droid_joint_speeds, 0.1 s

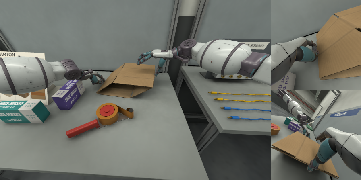R joints -55 138 88 74 153 -48 -74, 896 -86 150, 11 51 -85, 18 83 52, 118, tips 21 -9 153, 30 130 154, 6 130 154. L joints 130 54 -107 94 67 -39 60, 887 264 7, 5 -26 -96, -100 -4 -4, 0, tips 45 -96 118, 43 -132 151, 8 -50 81. Torso joints 281. Base. Head 0 38. Camera 263 0 463, 79 0 -61, 0 -100 0

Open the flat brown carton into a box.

[-0.02, 0.02, 0.03, -0.04, 0.03, -0.05, -0.03, 0.11, 0.001, -0.010, -0.002, 0.000, 0.000, 0.000, 0.000, 0.000, 0.000, 0.00, 0.00, 0.00, 0.00, 0.00, 0.00, 0.00, 1.00, 0.000, 0.000, 0.000, -0.005, -0.010, -0.006, 0.000, 0.000, 0.000, 0.000, 0.000, 0.000, 0.00, 0.00, 0.00]
